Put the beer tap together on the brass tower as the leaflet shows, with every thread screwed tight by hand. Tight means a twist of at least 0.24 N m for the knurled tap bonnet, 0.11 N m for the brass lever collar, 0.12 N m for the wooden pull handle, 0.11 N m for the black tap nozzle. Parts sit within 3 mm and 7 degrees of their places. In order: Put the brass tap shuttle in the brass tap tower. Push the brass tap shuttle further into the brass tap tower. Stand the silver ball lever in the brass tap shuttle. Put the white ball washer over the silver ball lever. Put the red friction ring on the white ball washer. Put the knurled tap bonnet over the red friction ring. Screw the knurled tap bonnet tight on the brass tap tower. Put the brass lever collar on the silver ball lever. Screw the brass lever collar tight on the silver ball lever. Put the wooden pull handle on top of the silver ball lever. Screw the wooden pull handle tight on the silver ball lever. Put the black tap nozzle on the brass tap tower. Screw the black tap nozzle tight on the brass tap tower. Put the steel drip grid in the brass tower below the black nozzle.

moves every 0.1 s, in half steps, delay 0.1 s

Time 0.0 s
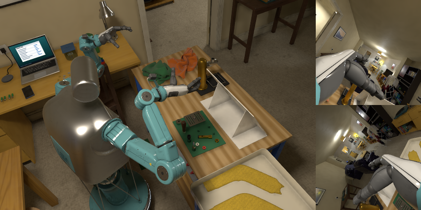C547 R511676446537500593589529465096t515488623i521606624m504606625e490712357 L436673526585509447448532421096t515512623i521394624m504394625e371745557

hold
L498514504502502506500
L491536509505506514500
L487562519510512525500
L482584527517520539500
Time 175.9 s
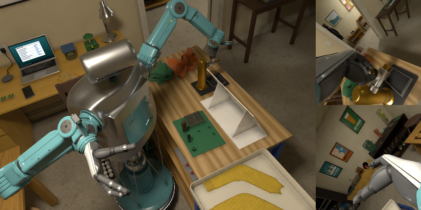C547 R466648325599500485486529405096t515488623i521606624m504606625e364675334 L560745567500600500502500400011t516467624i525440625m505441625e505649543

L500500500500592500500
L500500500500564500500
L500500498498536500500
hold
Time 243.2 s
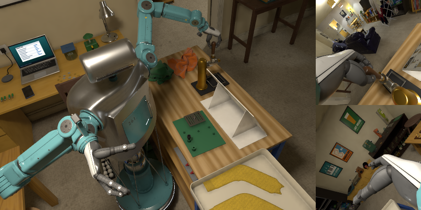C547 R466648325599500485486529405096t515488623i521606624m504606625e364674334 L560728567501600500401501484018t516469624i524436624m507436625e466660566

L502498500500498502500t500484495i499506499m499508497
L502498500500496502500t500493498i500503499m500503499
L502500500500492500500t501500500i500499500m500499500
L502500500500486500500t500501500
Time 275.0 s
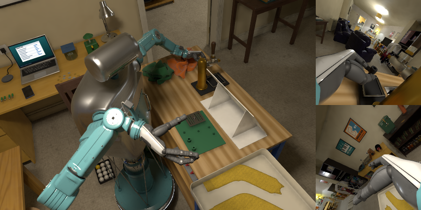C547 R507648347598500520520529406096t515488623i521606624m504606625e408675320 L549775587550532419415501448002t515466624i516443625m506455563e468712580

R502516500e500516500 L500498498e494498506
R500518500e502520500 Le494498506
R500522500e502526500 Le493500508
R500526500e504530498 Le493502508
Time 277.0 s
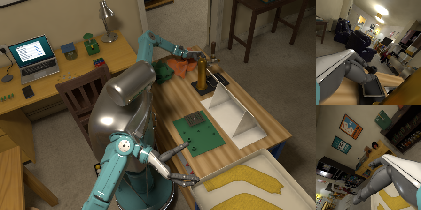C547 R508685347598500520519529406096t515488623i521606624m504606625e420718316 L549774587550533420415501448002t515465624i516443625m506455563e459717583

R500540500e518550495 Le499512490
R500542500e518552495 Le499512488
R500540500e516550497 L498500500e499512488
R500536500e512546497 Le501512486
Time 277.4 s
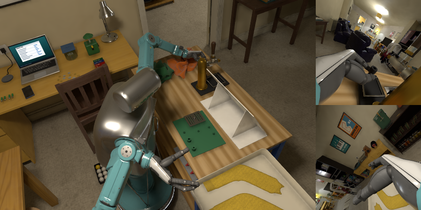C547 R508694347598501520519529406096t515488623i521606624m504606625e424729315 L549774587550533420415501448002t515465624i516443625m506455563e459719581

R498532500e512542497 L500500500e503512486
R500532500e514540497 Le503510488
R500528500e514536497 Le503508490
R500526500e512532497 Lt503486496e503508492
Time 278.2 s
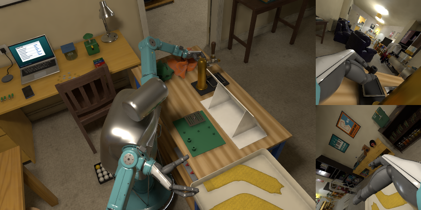C547 R508705347598500520519529406096t515488623i521606624m504606625e429744314 L549775587550532419415501448002t515466624i516443625m506455563e459722576

R498508500 L500502500
hold
hold
hold
hold
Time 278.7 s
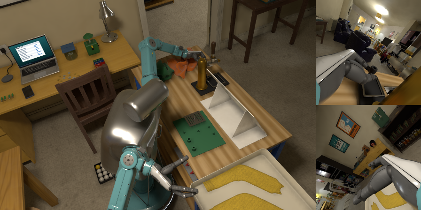C547 R507706347598500520519529406096t515488623i521606624m504606625e430746314 L549775587550532419415501448002t515466624i516443625m506455563e459723575

L521500493500516500500
L543498485500532500500
L556502480500544500500
L552500480500546500500
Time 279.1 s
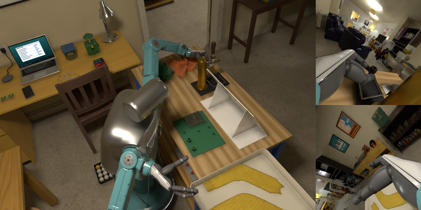C547 R507706347598500520519529406096t515488623i521606624m504606625e430746314 L555774585536532413408501462002t516466624i516443625m506455563e465726577

L535500486500534500500e562558508
L519500493500518498500e538534503
L510500495500512498500
L511498493500510498500
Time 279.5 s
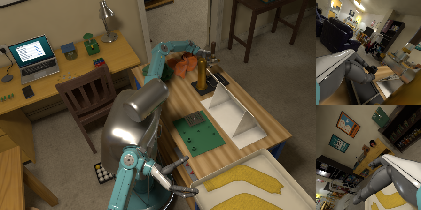C547 R508706347598500520519529406096t515488623i521606624m504606625e430746314 L560774582516533407401501483002t516466624i516443625m506455563e478738579

L513500493500510500500
L510500495500510500500
L510498497500510500500
L510498497500512500500
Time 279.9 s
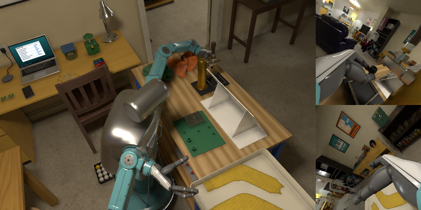C547 R507706347598500520519529406096t515488623i521606624m504606625e430746314 L562774580509533406400501491002t516466624i516443625m506455563e481744580

L510500497500512500500
L508502495500512500500
L509500489500512500500
L509500485500514500500
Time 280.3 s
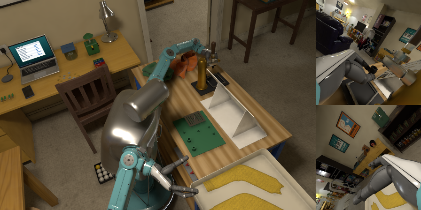C547 R507706347598500520519529406096t515488623i521606624m504606625e430746314 L564774580501533406400501500002t516466624i516443625m506455563e488748578

L511500483500516500500
L511500483500516500500t501486495
L509502481500516500500
L504502474500516500500
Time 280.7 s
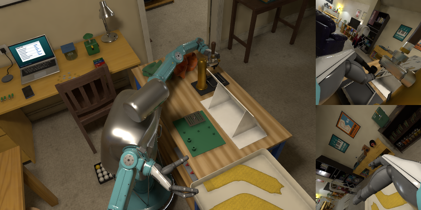C547 R508706347598500520519529406096t515488623i521606624m504606625e430746314 L566774576490533406401501511002t516465624i516443625m506455563e499749573

L500502470498512500500
L498500478498506500500
L497500492
hold
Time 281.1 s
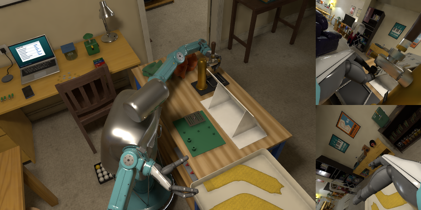C547 R507706347598500520519529406096t515488623i521606624m504606625e430746314 L565774571484532407402502518002t515465624i516443625m506455563e501749572

hold
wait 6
L502500498
hold
hold
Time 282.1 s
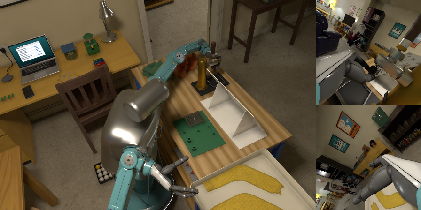C547 R507706347598500520519529406096t515488623i521606624m504606625e430746314 L565774571484532407402502518002t515465624i516443625m506455563e501748572

hold
L500496498502502502500e509490493
L498494496
R500500500 L498494496500500502500
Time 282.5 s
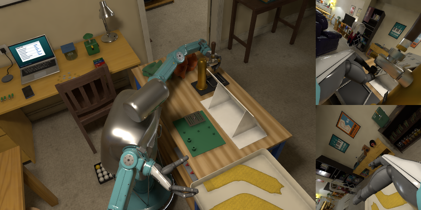C547 R507706347598500520519529406096t515488623i521606624m504606625e430746314 L566774571483533407402501518002t515465624i516443625m506455563e502748572

hold
hold
hold
hold
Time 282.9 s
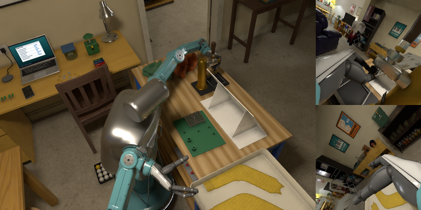C547 R507706347598500520519529406096t515488623i521606624m504606625e430746314 L565773570483532407402500518002t515465624i516443625m506455563e501746572

hold
L502498500
L502496500500500498500
L502492500
L500488500
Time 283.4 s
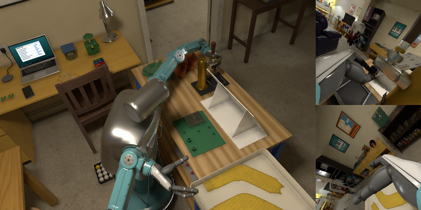C547 R507706347598500520519529406096t515488623i521606624m504606625e430746314 L566772570483533407402501518002t515465624i516443625m506455563e501746572

L500490500
L500494500
L500496500
L500496500
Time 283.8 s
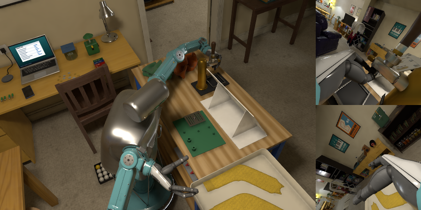C547 R507706347598500520519529406096t515488623i521606624m504606625e430746314 L566771571483533407402501518002t515466624i516443625m506455563e501745572

hold
hold
Re500502500 L500496500500492500500e477476508
L498496500500482500500e455460519
L498496500500478498500
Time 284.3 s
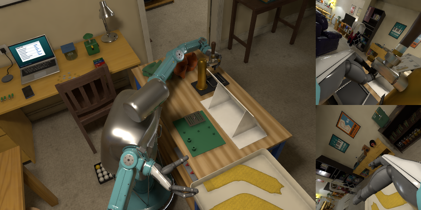C547 R508706347598500520519529406096t515488623i521606624m504606625e430746314 L566771571485533407401500516002t515466624i516443625m506455563e499743573

L498498498500474498500e447452512
L496498498500472500500
L496498498500470500500
L496498498500470500500
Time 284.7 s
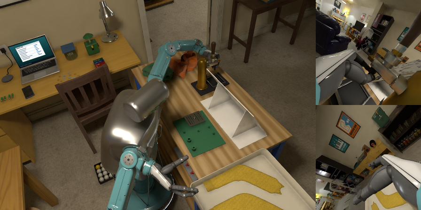C547 R507706347598500520519529406096t515488623i521606624m504606625e430746314 L565770571502533405400501498002t514466624i516444625m506455562e488733575

L494498498500466500500
L494496496500448500500
L492496495502432500500
L490498495502432500500
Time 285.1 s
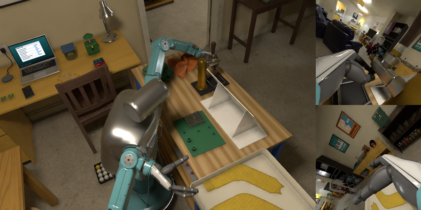C547 R508706348598500520519529406096t515488623i521606624m504606625e430746314 L565770570529532410405501470002t514467624i516444625m506455562e477722574

L492498493500442500500e422476490
L494498496500448500500e428500501
L496498494500456500500
L497498492500464500500
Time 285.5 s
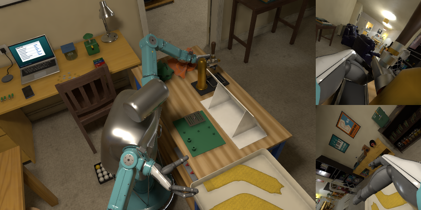C547 R507706347598500520519529406096t515488623i521606624m504606625e430746314 L565770570566532432428501431002t514466624i516444625m506455562e460716572

L498500494500476502500e493490491
L498502498502488502500
L500504500
hold
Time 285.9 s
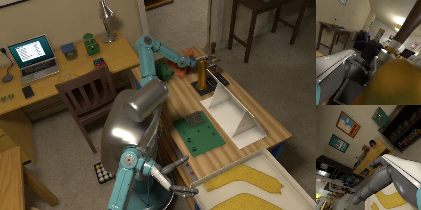C547 R508706347598500520519529406096t515488623i521606624m504606625e430746314 L565770570577533445442500419001t514465624i516443625m506455562e456716571

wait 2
Lt502491498i502510497
L502504500500502500500t500497499i500503499
L502502500498506498500t500501500i500499500
L502502500498510498500t500501500
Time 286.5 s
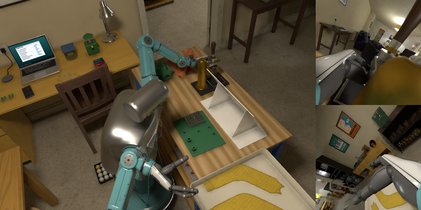C547 R507706347598500520519529406096t515488623i521606624m504606625e430746314 L565771570577533445441501419001t515465624i517442625m506455562e456716571

L504500502496518496500t500502500i500498500
L504498506494524494500t500503500i500498500e490546521
L503498508493526491500t500507500i499493500m500500502
L504498506489534489500t500510500i499490500m500501505
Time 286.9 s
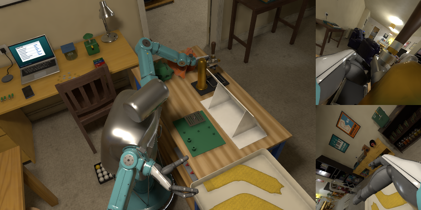C547 R507706347598500520520529406096t515488623i521606624m504606625e430746314 L565770570570529435432501427005t515467624i516440625m506455562e453724575

L508496507479554484500t500509500m500503506
L512498507469572484500t500504500m500501507
L510502505467572488500
L508498503467566492500m500499504
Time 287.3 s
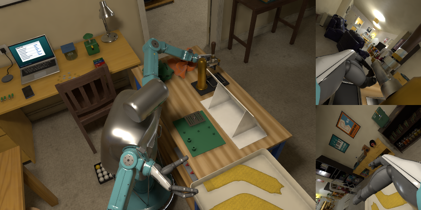C547 R507706347598500520519529406096t515488623i521606624m504606625e430746314 L566769571543512411410501456018t515477624i515431625m506457569e468730578

L506496502472554494500
L504500504484534499500m500500502
L502500504492518499500m500500502
L500498502494510500500
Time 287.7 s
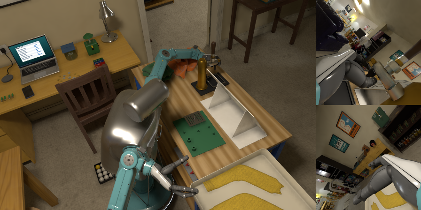C547 R508706347598500520520529406096t515488623i521606624m504606625e430746314 L566768571506492400400500494018t515476624i515430626m506457572e482753580

L500504506494508500500
L502504504494508500500e523524492
L504498498496512500500
L506496496496512500500
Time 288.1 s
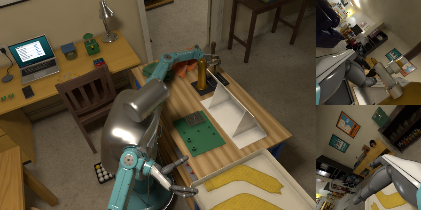C547 R507706347598500520519529406096t515488623i521606624m504606625e430746314 L565769572499488401400500501018t515476624i515430626m506457574e485761579

L506500496496512500500
L502498498496512500500
L502494498498512500500
L504496500498512500500
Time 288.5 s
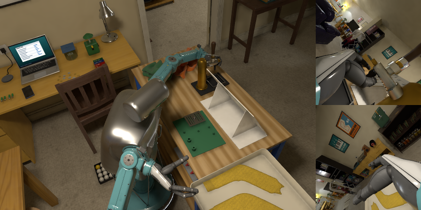C547 R507706347598500520519529406096t515488623i521606624m504606625e430746314 L566768571490485402400500510018t515476624i515430626m506457574e494763576

L504498500498512500500
L502500498498508500500e565518457
L500500496500504500500e532508478
hold
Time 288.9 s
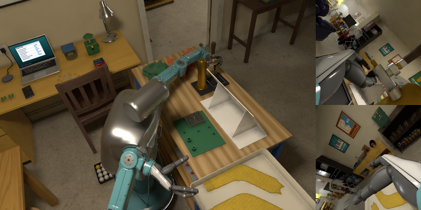C547 R508706347598500520519529406096t515488623i521606624m504606625e430746314 L566767571483484403401500517018t515476624i515430626m506457574e507767568

L498500500
hold
Lt501495500i500506500
Lt500490500i500511500
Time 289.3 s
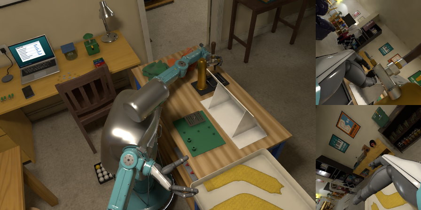C547 R507706347598500520519529406096t515488623i521606624m504606625e430746314 L566767571482485403402500518018t515476624i515430626m506457574e508767567

Lt500497500i500504499e487494509
L500500500500498500500t501491498i501508497m500500498
L500500502500492500500t501485495i502512495m500500497
L498500502500482500500t502481494i503515494
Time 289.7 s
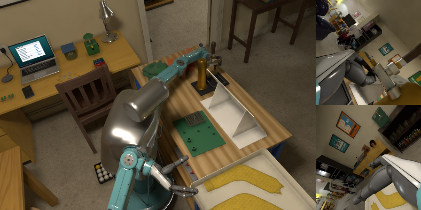C547 R507706347598500520519529406096t515488623i521606624m504606625e430746314 L566767571483485403401500517008t515471624i516440624m506457573e505766569

L496500502500474500500m500500497
L496500502500470500500t502480494i502514495m500500497
L496500502500460500500t502481494m500500497
L492500499500450500500m500500497
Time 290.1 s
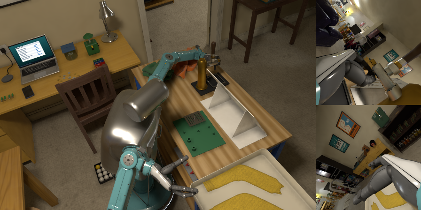C547 R507706347598500520520529406096t515488623i521606624m504606625e430746314 L566767571502484401400500498006t515471624i516442623m507456569e487759579

L490500497500444500500i502513495m500500497
L490500497500442500500
L492498495500444500500m500500497
L492498495500448502500e422500496
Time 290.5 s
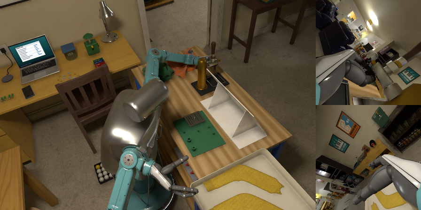C547 R507706347598500520519529406096t515488623i521606624m504606625e430746314 L565767571541484410409501459006t515470624i516442624m507456566e465750582

L494500496500450502500
L494498496500450500500m500499498
L494498496502454500500
L497498492500464500500
